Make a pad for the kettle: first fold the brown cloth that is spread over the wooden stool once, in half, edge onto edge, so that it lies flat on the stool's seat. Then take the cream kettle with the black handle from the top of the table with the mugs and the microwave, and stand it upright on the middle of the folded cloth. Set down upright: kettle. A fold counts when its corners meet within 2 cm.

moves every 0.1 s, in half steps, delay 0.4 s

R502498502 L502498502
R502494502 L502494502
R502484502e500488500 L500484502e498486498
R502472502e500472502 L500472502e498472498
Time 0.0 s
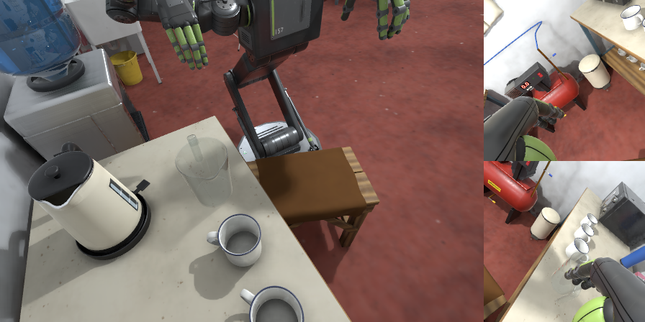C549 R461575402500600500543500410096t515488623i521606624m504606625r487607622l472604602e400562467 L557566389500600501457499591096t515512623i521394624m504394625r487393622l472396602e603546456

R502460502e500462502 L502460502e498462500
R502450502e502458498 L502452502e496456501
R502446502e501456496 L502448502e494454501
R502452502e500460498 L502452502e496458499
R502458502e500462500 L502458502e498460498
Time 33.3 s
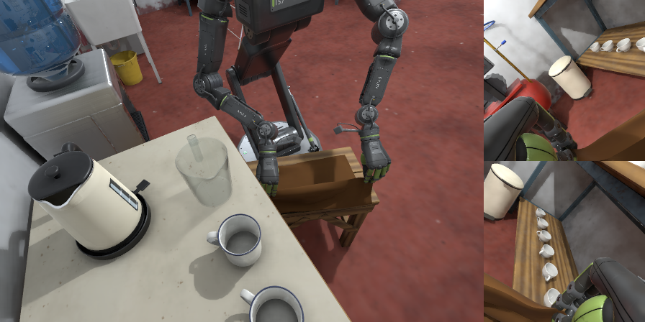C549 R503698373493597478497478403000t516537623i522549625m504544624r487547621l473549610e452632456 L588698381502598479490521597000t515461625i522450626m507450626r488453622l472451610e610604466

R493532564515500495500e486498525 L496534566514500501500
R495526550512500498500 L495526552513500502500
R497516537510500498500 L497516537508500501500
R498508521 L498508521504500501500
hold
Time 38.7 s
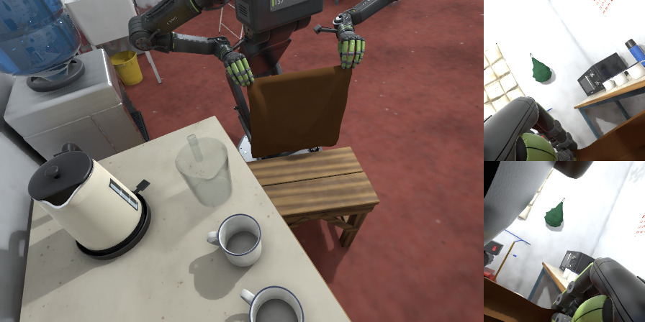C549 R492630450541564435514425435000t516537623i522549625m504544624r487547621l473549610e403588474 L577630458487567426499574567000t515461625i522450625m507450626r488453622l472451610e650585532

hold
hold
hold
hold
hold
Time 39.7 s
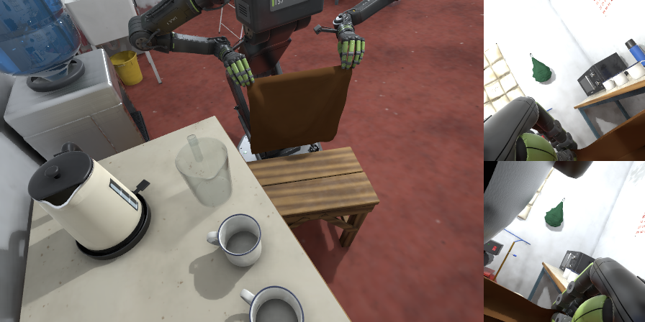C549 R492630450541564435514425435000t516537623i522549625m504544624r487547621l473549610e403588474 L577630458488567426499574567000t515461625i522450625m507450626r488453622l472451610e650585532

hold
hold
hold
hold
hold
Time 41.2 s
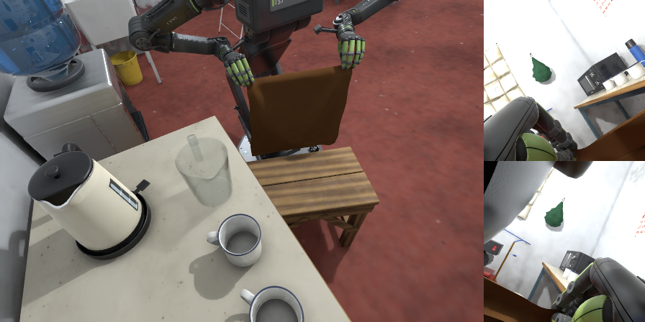C549 R492630450541564435514425435000t516537623i522549625m504544624r487547621l473549610e403588474 L577630458488567426499574567000t515461625i522450625m507450626r488453622l472451610e650585532

R502518498500500502500 L502516500502502500500
R502536498503500504500 L502536498504502499500
R503548493507502505500 L503548491508500499500
R503550483509504506500 L503550481510498498500
R508534456510508508500 L506534454512494498500
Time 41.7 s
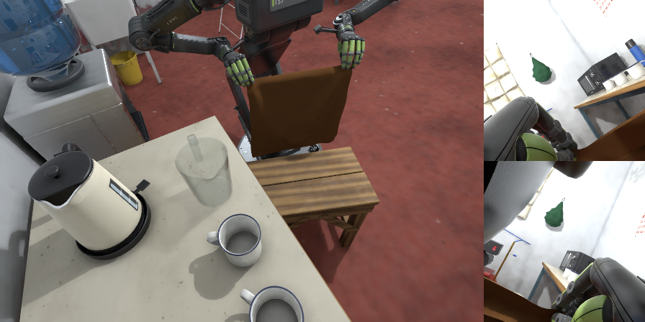C549 R492630450541564435514425435000t516537623i522549625m504544624r487547621l473549610e403588474 L577630458488567426499574567000t515461625i522450625m507450626r488453622l472451610e650585532

R511514427510514510500 L509516427515490495500e496516446
R513504414510518510500 L511504413517488495500e498508433
R515500414510518510500 L510498411515488495500e494506432
R515498414510518510500 L510498411515488495500e492504430
R515502416510516510500 L511500415515490495500e489500429
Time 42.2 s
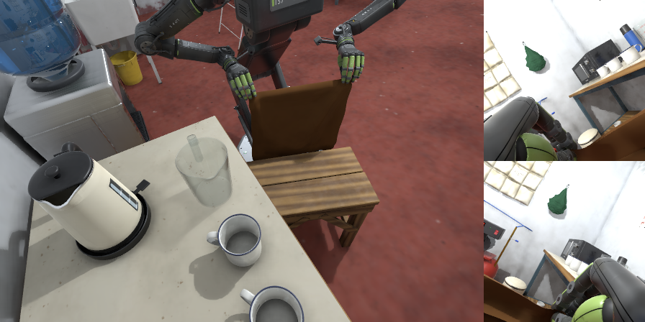C549 R493642443534570437515430430000t516537623i522549625m504544624r487547621l473549610e405594476 L578642451490573432499568573000t515461625i522450625m507450626r488453622l472451610e648590526

R513508416512516510500 L511508417517492495500e488496431
R514516418514516512500 L512516419518492497500e486494433
R514522422517516513500 L512520421518494499500e482490434
R515526424518516511500 L512524421518496497500e481490438
R515528426518512509500 L513528425516496499500e480492443
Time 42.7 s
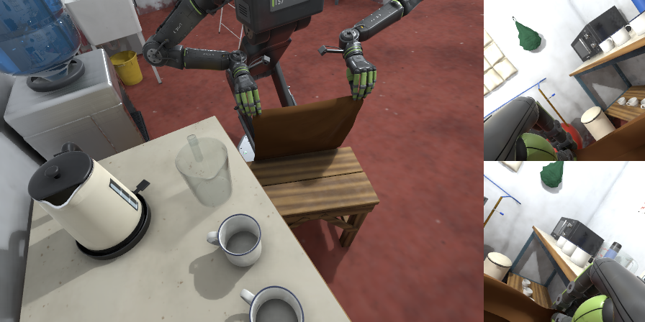C549 R497644419516579440509439421000t516537623i522549625m504544624r487547621l473549610e411603472 L582643427500583444494556583000t515461625i522450625m507450626r488453622l472451610e647591507

R513530427518508509500 L511532427514498501500e476494445
R511532427518506507500 L509532427514500501500e474494448
R512536429515504505500 L510534429512500500500e471498450
R509548435515504503500 L509546435510500500500e468506455
R506558444513504502500 L508558444510500500500
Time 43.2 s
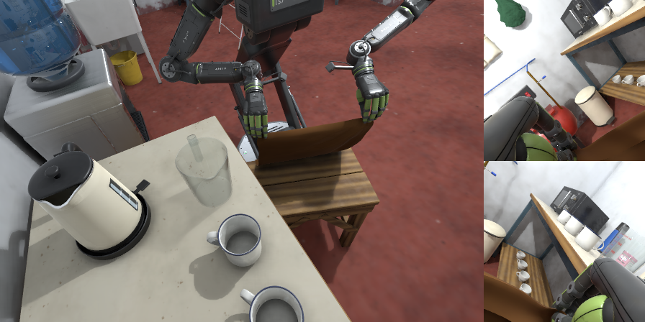C549 R500651398500588453503453412000t516537623i522549625m504544624r487547621l473549610e424617464 L585651406504591459491541591000t515461625i522450626m507450626r488453622l472451610e642589489

R506568454508502501500 L506568454506500501500
R505574460506502501500 L505576462504500501500
R504578465504502501500e532514486 L506580466504500499500e449540475
R504580465504502499500e534512484 L506582466504500499500e440540474
R502580465504502499500e538514485 L504582467504500499500e431544476
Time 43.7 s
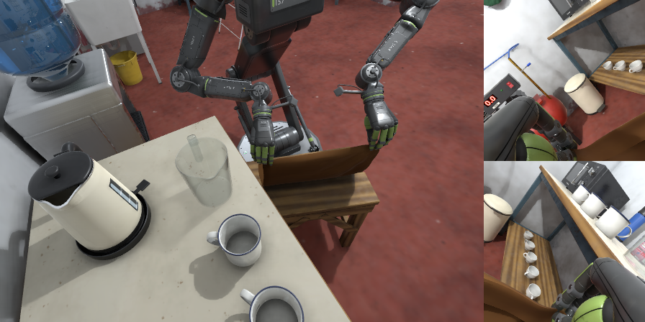C549 R502665379495594466501466406000t516537623i522549625m504544624r487547621l473549610e434622453 L587665388503595469491531595000t515461625i522450626m507450626r488453622l472451610e633590476

R503578471506502499500 L503580473504500499500e425544479
R498568502510502498500 L501570504508500501500
R495554540512502498500 L497556541512500500500
R492538570513502496500 L496540568514500499500
R490526581515500495500 L494530582516500501500
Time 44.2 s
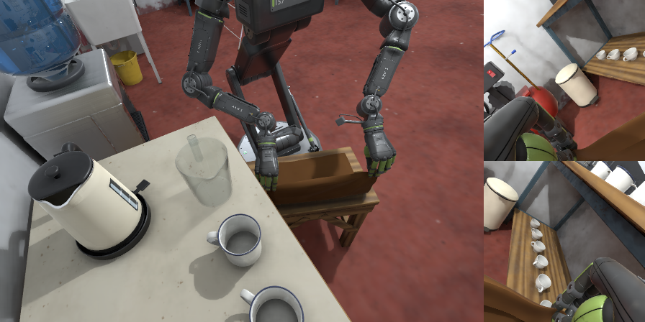C549 R503688369494596472498471404000t516537623i522549625m504544624r487547621l473549610e444626449 L588687377502596474490526596000t515461625i522450626m507450626r488453622l472451610e617601469

R491528583517500495500 L493530585517500503500e530498521
R492534579520500496500 L492536581516500501500e522502518
R493536572518500499500 L493536572516500501500e515506518
R493532564516500497500 L495534564514500501500e511508516
R495524552512500498500 L497524549511500502500e506504511
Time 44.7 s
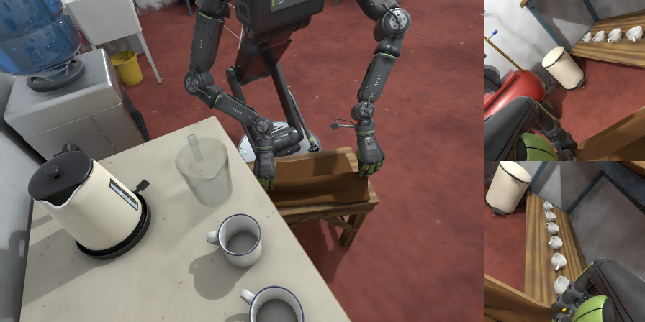C549 R502701383497599484497484401000t516537623i522549625m504544624r487547621l473549610e445628454 L587700392501599486490514599000t515461625i522450626m507450626r488453622l472451610e615606471

R496516535508500499500 L497516537508500501500e503502508
R499508518506500499500 L499508518
L499502506
hold
hold
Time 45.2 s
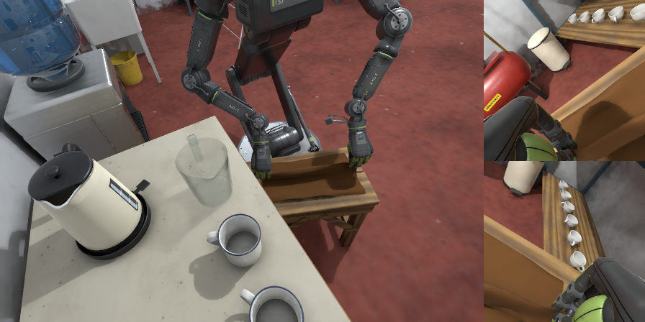C549 R500709401499600499496499400000t516537623i522549625m504544624r487547621l473549610e441628461 L585709409500600499490501599000t515461625i522450626m507450626r488453622l472451610e619608476

hold
hold
R498496502
L498496502
R500496502
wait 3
